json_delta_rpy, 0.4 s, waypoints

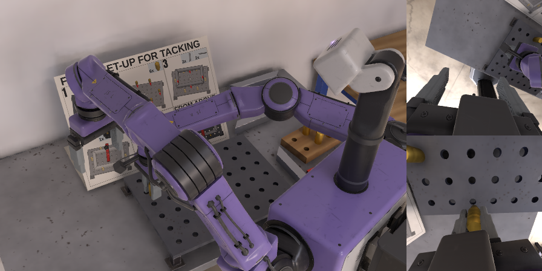R 540 105 110, 0 -1 -100, -99 13 0, 24. L 519 275 376, 0 0 -100, 0 -100 0, 94. Base. Camera -244 767 1226, 50 -55 -66, -72 -69 3

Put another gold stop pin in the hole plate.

{"right": {"position": {"x": 0.5, "y": 0.0, "z": -20.6}, "rotation": {"roll": 0.1, "pitch": -0.2, "yaw": 0.0}, "grip": 0.00}, "left": {"position": {"x": -0.4, "y": -0.2, "z": 0.1}}}
